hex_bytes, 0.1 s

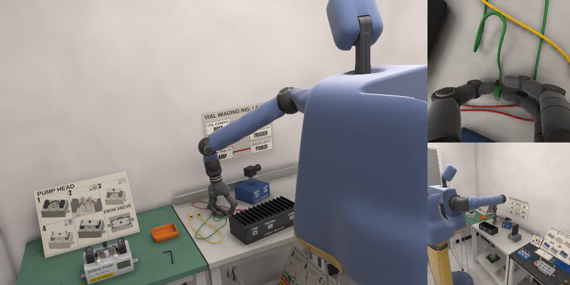R -40 852 1603, 13 99 -6, -87 14 48, 12, tips 0 -18 159, 15 17 160, -15 16 160. Base. Camera 860, -3 29 96, 99 11 0

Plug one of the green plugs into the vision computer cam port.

7FF7FC80C7637FB7DEE6E800800800800800800800800800800800800
